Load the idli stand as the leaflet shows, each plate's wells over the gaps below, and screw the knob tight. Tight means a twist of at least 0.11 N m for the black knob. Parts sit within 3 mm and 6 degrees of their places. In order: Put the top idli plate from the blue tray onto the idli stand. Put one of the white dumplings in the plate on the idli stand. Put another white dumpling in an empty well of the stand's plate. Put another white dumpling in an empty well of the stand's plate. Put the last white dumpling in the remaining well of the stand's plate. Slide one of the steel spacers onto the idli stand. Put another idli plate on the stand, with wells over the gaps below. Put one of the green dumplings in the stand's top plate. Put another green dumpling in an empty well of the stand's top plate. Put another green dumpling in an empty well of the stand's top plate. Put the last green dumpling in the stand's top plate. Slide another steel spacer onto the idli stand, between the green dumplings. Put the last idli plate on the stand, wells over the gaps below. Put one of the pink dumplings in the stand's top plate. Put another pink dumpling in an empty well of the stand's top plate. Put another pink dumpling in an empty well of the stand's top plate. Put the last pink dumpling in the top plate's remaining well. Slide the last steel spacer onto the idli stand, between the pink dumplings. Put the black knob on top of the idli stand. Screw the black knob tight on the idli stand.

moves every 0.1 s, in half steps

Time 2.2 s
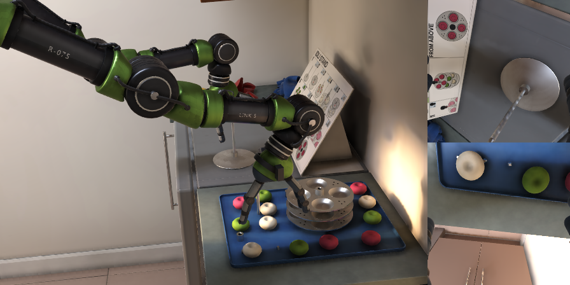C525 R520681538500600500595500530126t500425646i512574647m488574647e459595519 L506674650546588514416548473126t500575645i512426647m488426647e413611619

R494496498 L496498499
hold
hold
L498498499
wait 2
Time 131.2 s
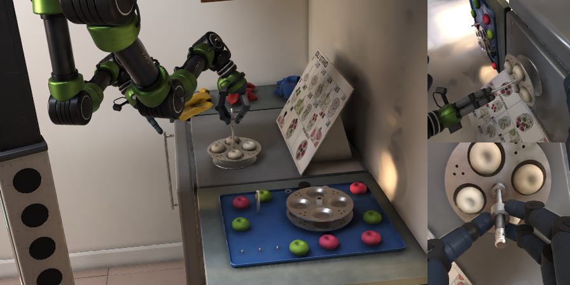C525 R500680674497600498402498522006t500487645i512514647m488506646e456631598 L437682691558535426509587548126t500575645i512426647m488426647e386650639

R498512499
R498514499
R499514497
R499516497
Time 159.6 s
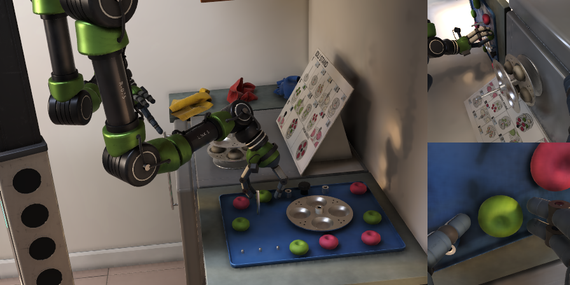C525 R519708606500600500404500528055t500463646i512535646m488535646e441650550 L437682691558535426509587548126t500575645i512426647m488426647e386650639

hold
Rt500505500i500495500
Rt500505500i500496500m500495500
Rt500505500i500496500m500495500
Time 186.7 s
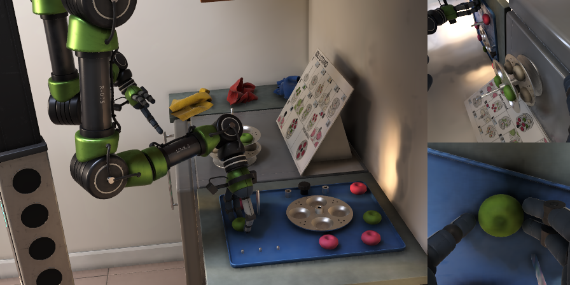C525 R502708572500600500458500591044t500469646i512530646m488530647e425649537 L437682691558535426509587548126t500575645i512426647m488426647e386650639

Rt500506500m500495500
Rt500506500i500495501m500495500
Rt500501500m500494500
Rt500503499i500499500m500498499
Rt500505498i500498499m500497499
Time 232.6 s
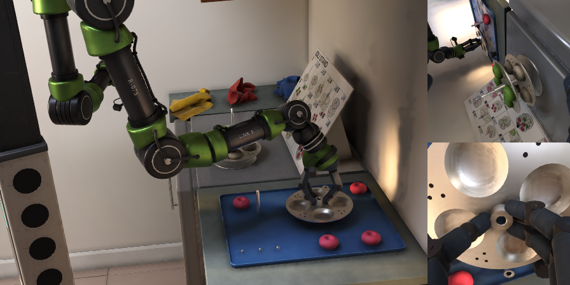C525 R554699582500600500405500532011t500486645i512514646m488514646e457647554 L437682691558535426509587548126t500575645i512426647m488426647e386650639

R500484500
hold
hold
hold
R498490499
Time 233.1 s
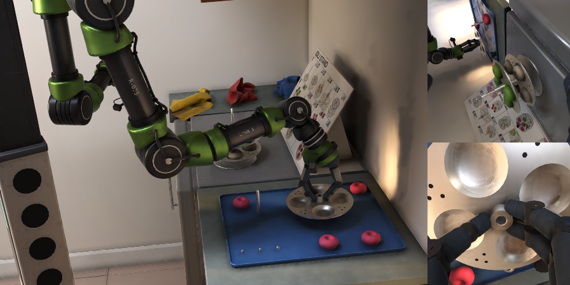C525 R554697582500600500405500532011t500486645i512514647m488514646e457647554 L437682691558535426509587548126t500575645i512426647m488426647e386650639

R497484501
R496470502
R494460506
R488450512
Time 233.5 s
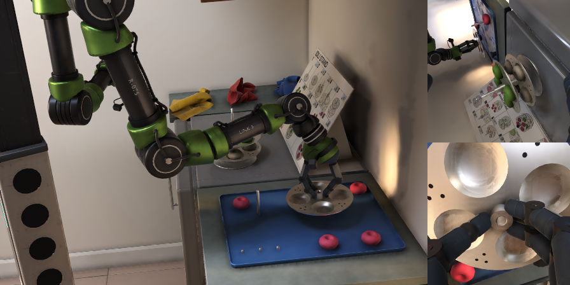C525 R553694583500600500405500532011t500486645i512514647m488514646e458647554 L437682691558535426509587548126t500575645i512426647m488426647e386650639

R483446520501498503500
R477448531
R471452541
R465454551
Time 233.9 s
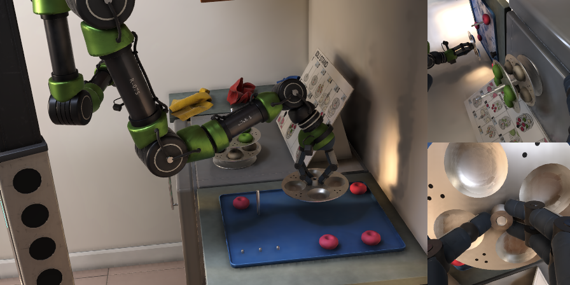C525 R551686587499600500405499531011t500486645i512514647m488514646e458647555 L437682691558535426509587548126t500575645i512426647m488426647e386650639

R459456562
R453456572
R447456578
R443454585501498503500
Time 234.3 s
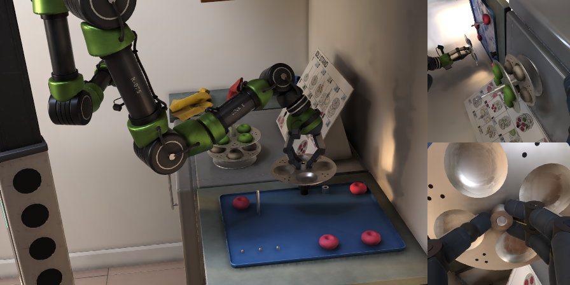C525 R544680598499600500405499531011t500486645i512514647m488514646e457647558 L437682691558535426509587548126t500575645i512426647m488426647e386650639

R441452588
R440452590
R440452590501498503500
R439454591
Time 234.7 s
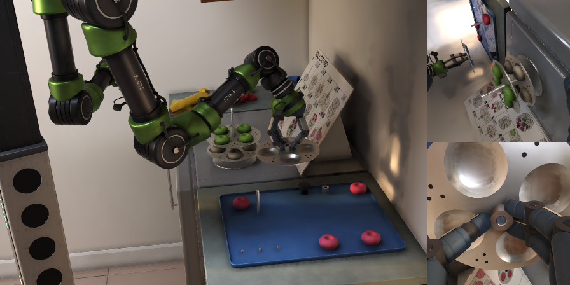C525 R535672612498600500405498530011t500486645i512514647m488514646e457646563 L437682691558535426509587548126t500575645i512426647m488426647e386650639

R439456591
R439456594501500503500
R439458594
R444460595501498503500
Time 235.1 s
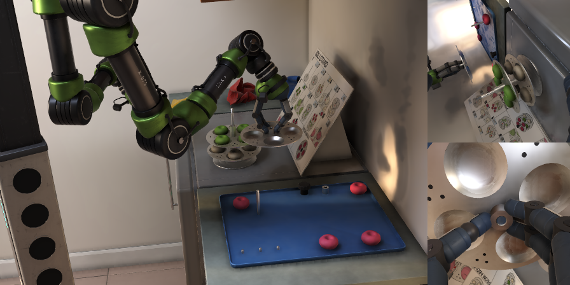C525 R526666626497600500404497530011t500486645i512514647m488514646e459644571 L437682691558535426509587548126t500575645i512426647m488426647e386650639

R444462595
R444468595501498503500
R444472595
R444482595
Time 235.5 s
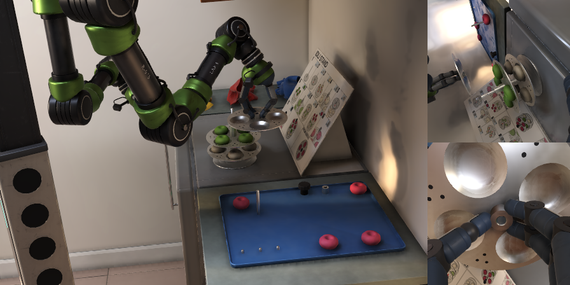C525 R517661642496600500404497529011t500486645i512514647m488514646e459640580 L437682691558535426509587548126t500575645i512426647m488426647e386650639

R445488596
R447494592
R451494590
R457496577
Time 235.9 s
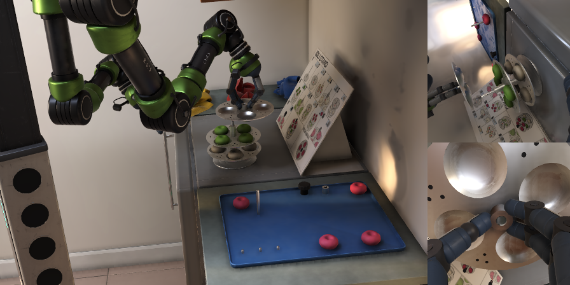C525 R509660657496600500404496529011t500486645i512514647m488514646e459636590 L437682691558535426509587548126t500575645i512426647m488426647e386650639

R463498566
R468500553
R473500545t500506498i500492497
R476502540
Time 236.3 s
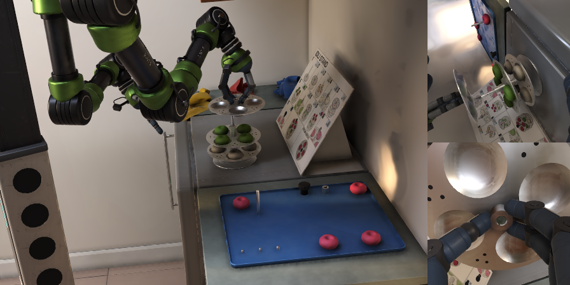C525 R504660667496600500404496529011t500486645i512514647m488514646e458632596 L437682691558535426509587548126t500575645i512426647m488426647e386650639

R479504536
R480506530
R485506521
R490502513
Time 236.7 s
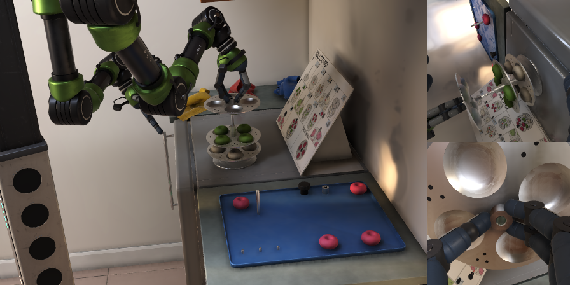C525 R501661672496600500404496529011t500485645i512514646m488514646e457630599 L437682691558535426509587548126t500575645i512426647m488426647e386650639

hold
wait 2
R499498497
R501498498
R501500498501502498500
